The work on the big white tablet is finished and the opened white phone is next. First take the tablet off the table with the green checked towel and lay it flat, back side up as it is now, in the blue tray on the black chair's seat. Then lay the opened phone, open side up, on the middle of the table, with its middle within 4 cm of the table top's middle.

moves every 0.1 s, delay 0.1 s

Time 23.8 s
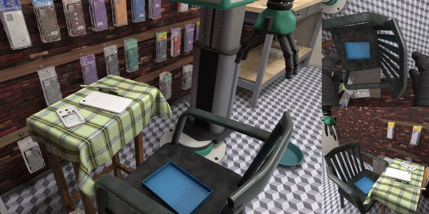C532 R573564414500600500572500430126t518426647i518574647m482574647r482426647e569504438

hold
R499500501
R496500501500501500500
R492500503500503500500
R488500504500504500500t500501500
R483500506500505500500
R479500508500506500500i500499500m500499500r500501500
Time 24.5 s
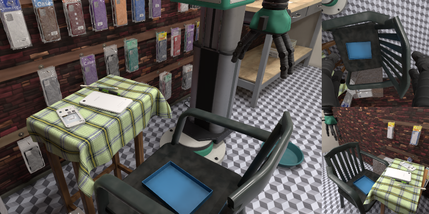C532 R568564416500600500568500427126t518427647i518574647m482574647r482426647e564504440

R475500509500507500500
R472500510500508500500t500501500
R468500512500509500500t500503501i500496501m500496501r500504501
R464500514500510500500t500501500i500499500m500499500r500501500
R461500515500511501500t500502500i500496501m500496501r500504501
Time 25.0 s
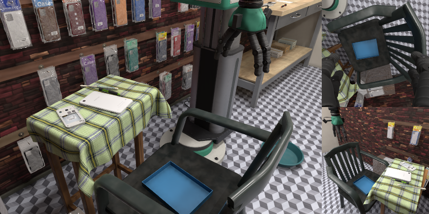C532 R553564421501600500557500418126t518429647i518571647m482571647r482429647e550504446

R458500516500512501500t500499499i500501499m500501499r500499499
R456500517500512500500t500502501i500497501m500497501r500503501
R455500518500513500500t500500499i500501499m500501499r500499499
R456500518500513500500t500503501i500497501m500497501r500503501
R456500518500513501500t500506501i500491502m500491502r500509502
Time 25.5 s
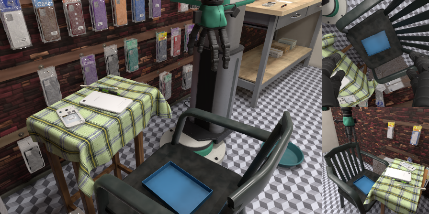C532 R530564430501600500536500407123t518430647i518569647m482569647r482431647e529504455

R455500517501513501500t500502500i500498500m500498500r500502500
R455500517501514500500t500504501i500494501m500494501r500506501
R455500517500514500500t500497499i500505498m500505498r500495498
R454500517500514501500t500498499i500504498m500504498r500496498
R453500517500513501500
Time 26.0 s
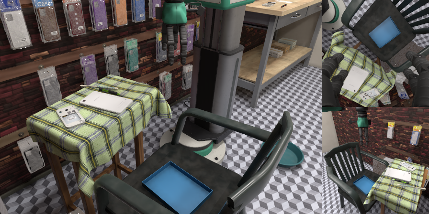C532 R505564440501600500510500401115t518433647i518565648m482565648r482435648e508504464

R453500516500513501500t500500499i500501499m500501499r500499499
R455500516500513501500t500501500
R458500515500512500500i500499500m500499500r500501500
R461500515500512500500
R463500515501511501500t500501500i500499500m500499500r500501500
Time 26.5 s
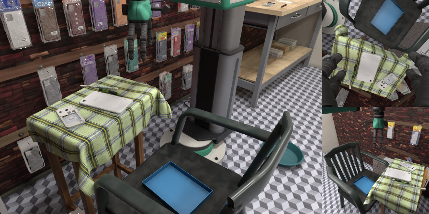C532 R480564448501600499486500401118t518433647i518567646m482567646r482433646e488504471

R465500514501510501500
R467500512500509500500i500499500m500499500r500501500
R470500511500509500500t500502500i500495501m500495501r500505501
R474500510500508501500t500501500i500499500m500499500r500501500
R478500509500506501500
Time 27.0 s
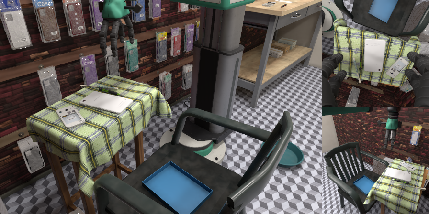C532 R462564455501600500468500405112t518435647i518564647m482564647r482436647e473504476

R483500507500505500500
R487500505500504500500
R492500503
R496500502
R498500501
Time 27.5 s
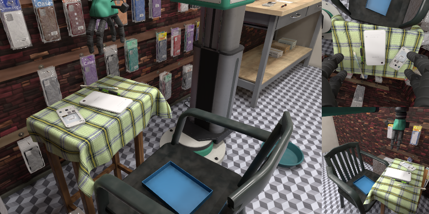C532 R455564458501600499461500408113t518435647i518565647m482565647r482435647e468504478

R499500500500501500500
R500500500
hold
R501502500
R500508500e501508499
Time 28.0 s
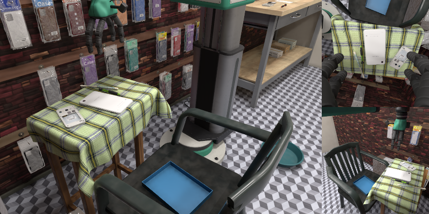C532 R454564458501600499461500408113t518435647i518565647m482565647r482435647e468504478

R500515500e500515499
R500522500e500519499
R500527500e500522499
R500528500e500522499
R500528500e500522499
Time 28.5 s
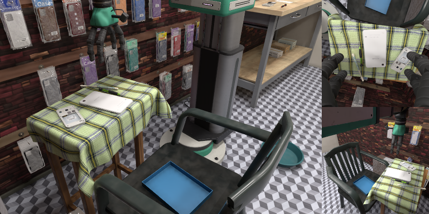C532 R455572458501600500461500408113t518435647i518565647m482565647r482435647e468512478

R500528500e500522499
R500528500e500522499
R500528500e500522499
R500528500e500522499
R500527500e500522499
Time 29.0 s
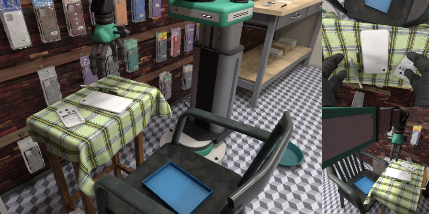C532 R455586458501600500461500408113t518435647i518565647m482565647r482435647e468527478

R500524500e500522499
R500516500e500516499
hold
R500500500
hold
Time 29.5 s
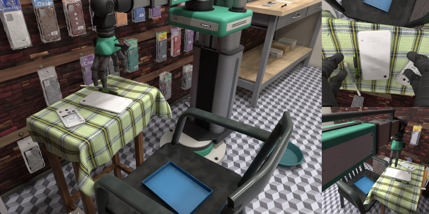C532 R455594458501600500461500408113t518435647i518565647m482565647r482435647e468534478

hold
hold
R500503500e500503499
R500510500e500510499
R500518500e500517499
R500524500e500521499
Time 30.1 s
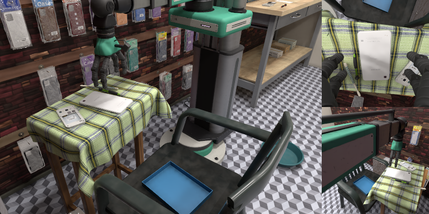C532 R455597458501600500461500408113t518435647i518565647m482565647r482435647e468538478

R500528500e500522499
R500529500e500522499
R500528500e500522499
R500529500e500522499
R500528500e500522499
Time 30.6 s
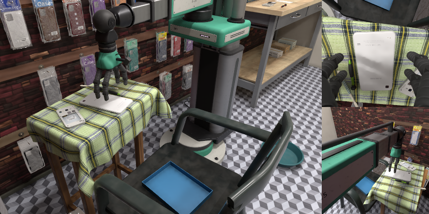C532 R455609458501600500461500408113t518435647i518565647m482565647r482435647e468550478

R500525500e500522499
R500518500e500518499
R500509500
hold
hold
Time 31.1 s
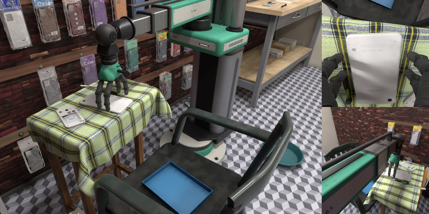C532 R455618458501600499461500408113t518435647i518565647m482565647r482435647e468558478

R501499499
R502500498
R502500498
R502500498
hold
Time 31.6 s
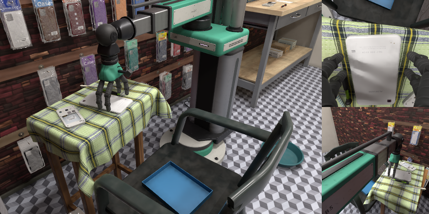C532 R455618457501600500461500408113t518435647i518565647m482565647r482435647e468558478

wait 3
R500500500
R500501500
R500503500
R500504500
R500504500
R500504500
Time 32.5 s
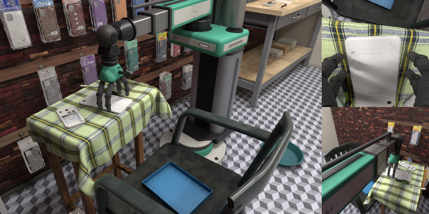C532 R456619457501600499461500408113t518435647i518565647m482565647r482435647e469559477

R500504500
R500504500
R500504500
R500505500
R500505500
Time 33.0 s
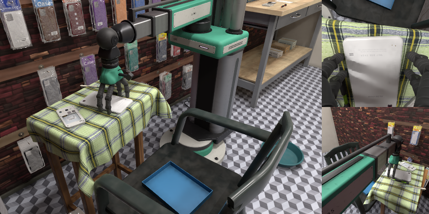C532 R456621457501600499461500408113t518435647i518565647m482565647r482435647e469561477

R500504500
R500503500
R500500500
Rt500499500
hold
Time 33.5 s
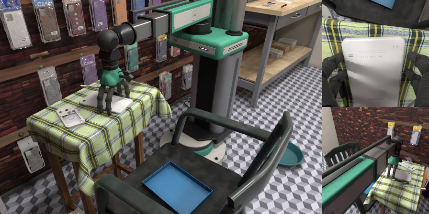C532 R456622457501600500461500408114t518435647i518565646m482565646r482435646e469562477

hold
Rr500499500
Rt500505500i500494500m500494500r500505500
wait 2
Rt500507501i500488502m500488502r500513502
Rt500518502i500472502m500472502r500528502
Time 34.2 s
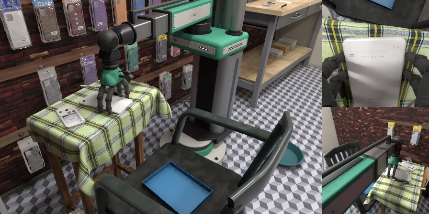C532 R456622457501600500461500408107t518438646i518561646m482561646r482438646e469562477

Rt500525501i500463500m500462500r500538500
Rt500529500i500457497m500457497r500544497
Rt500532499i500454495m500454495r500548496
Rt500533498i500453494m500453494r500548495
Ri500452494r500549495
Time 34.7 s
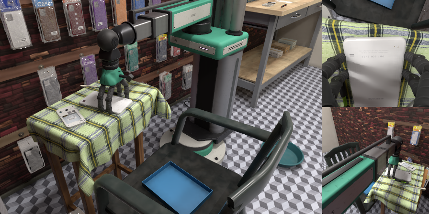C532 R456622457501600499461500408101t518441647i518558647m482558647r482440647e469562477

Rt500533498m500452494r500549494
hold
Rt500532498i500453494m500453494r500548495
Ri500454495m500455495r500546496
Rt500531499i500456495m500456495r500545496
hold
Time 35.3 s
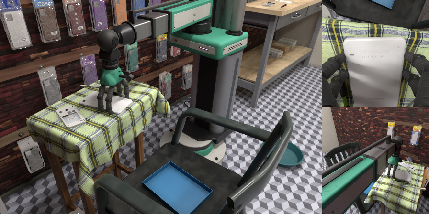C532 R456622457501600499461500408101t518441647i518558647m482558647r482441646e469562478

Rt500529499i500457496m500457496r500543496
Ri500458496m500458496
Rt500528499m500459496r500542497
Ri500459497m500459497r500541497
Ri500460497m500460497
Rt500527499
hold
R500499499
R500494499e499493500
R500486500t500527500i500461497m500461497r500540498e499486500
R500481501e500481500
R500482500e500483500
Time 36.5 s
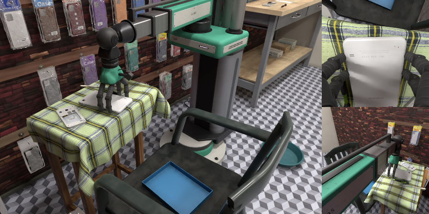C532 R456619457501600499461500408101t518441646i518558647m482558647r482441646e469559478

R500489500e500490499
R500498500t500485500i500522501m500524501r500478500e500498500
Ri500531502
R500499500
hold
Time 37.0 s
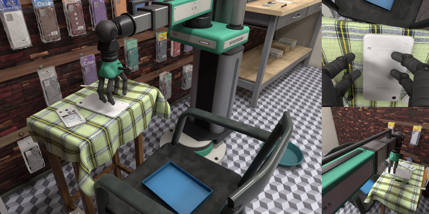C532 R456615457501600499461500408076t518451648i518544648m482544648r482456648e469555478

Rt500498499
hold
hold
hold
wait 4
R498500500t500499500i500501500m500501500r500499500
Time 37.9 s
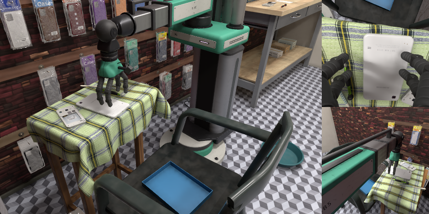C532 R456614457501600499461500408092t518445646i518554646m482554647r482446647e469554478

R495500499500501500500t500497500i500503500m500503500r500497500
R491500499500502500500i500504500m500504500r500496500
R487500499500503500500t500497500
R485500499500504500500t500496500i500505500m500505500r500495500
R485500498500503500500t500497500i500503500m500503500r500497500
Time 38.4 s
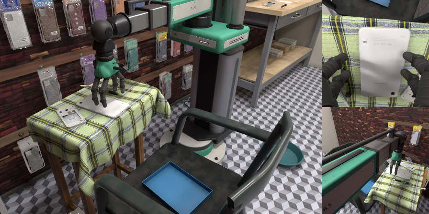C532 R450614456501600499457500410101t518441646i518558647m482558647r482441647e464554477

R485500498500503500500t500495500i500506500m500506500r500495500
R486500499500503500500t500497500i500503500m500503500r500497500
R490500499500502500500t500496500i500504500m500504500r500496500
R494500499500502500500
hold
